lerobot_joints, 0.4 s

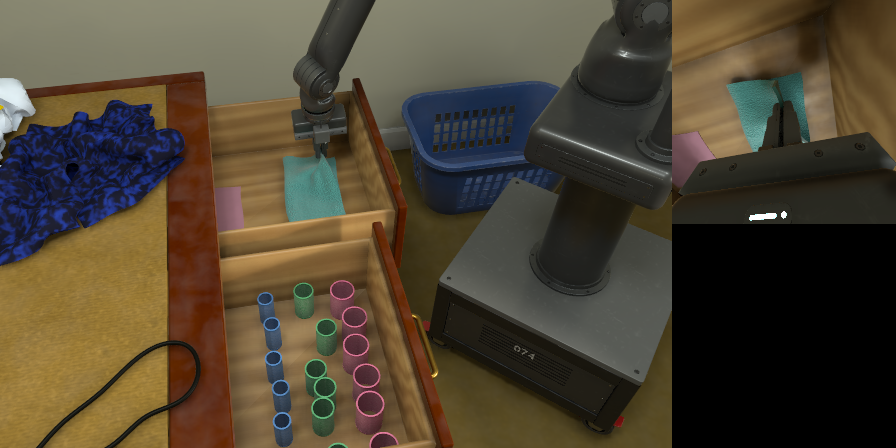R joints -23 61 15 96 -44 33 -64, 553 294 61, 8 -15 -99, -72 -69 5, 3. Camera -87 1171 977, 39 -57 -73, -83 -56 0
{"j1.pos": -23.0, "j2.pos": 60.7, "j3.pos": 14.6, "j4.pos": 95.7, "j5.pos": -44.2, "j6.pos": 32.9, "j7.pos": -64.0, "grip.pos": 3}

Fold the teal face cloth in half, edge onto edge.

{"j1.pos": -22.2, "j2.pos": 64.1, "j3.pos": 15.3, "j4.pos": 94.0, "j5.pos": -43.1, "j6.pos": 35.1, "j7.pos": -65.6, "grip.pos": 0}
